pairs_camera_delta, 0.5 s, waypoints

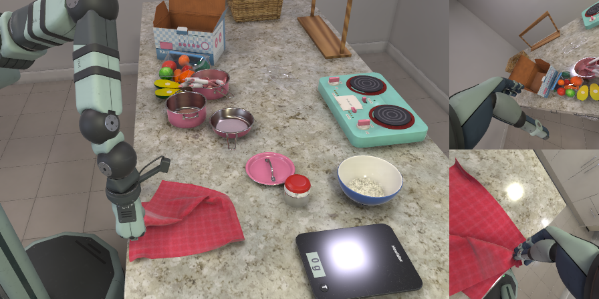R -182 165 887, -6 32 94, 12 94 -31, 0, tips 13 34 106, 19 43 106, 4 41 107, -11 38 103. L -356 -558 1182, 3 78 63, -61 51 -61, 81, tips 13 10 103, 18 -89 104, 3 -89 105, -11 -90 102. Camera 741, -3 -78 -63

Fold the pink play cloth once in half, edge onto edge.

R: position x=+3 y=+47 z=+10 rotation rx=+2.5 ry=+0.1 rz=-0.2 thumb thumb_x=+1 thumb_y=+19 thumb_z=-6 index index_x=-2 index_y=-10 index_z=-4 middle middle_x=+0 middle_y=-6 middle_z=-3 ring ring_x=+0 ring_y=+1 ring_z=-1 | L: position x=+0 y=+0 z=+0 rotation rx=-0.1 ry=+0.0 rz=+0.0
